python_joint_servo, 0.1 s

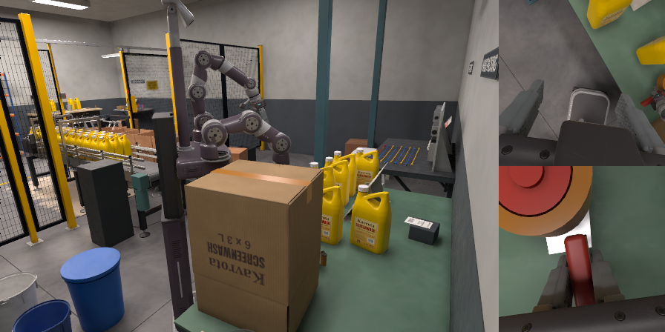R joints 5 76 39 80 26 -32 -160, 354 -265 47, 22 -25 -94, -75 -66 1, 26. L joints 0 -9 12 122 0 36 0, 398 188 569, 34 0 -94, -1 -100 -1, 93. Torso joints 887. Base. Camera -101 -1413 806, 24 93 -29, 97 -26 -3
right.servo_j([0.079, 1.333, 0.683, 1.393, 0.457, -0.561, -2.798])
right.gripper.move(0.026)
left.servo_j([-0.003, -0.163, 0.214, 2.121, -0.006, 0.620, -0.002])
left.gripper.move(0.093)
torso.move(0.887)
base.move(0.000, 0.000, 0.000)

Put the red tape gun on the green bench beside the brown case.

right.servo_j([0.076, 1.421, 0.667, 1.315, 0.457, -0.573, -2.792])
right.gripper.move(0.000)
left.servo_j([-0.002, -0.164, 0.214, 2.122, -0.005, 0.620, -0.003])
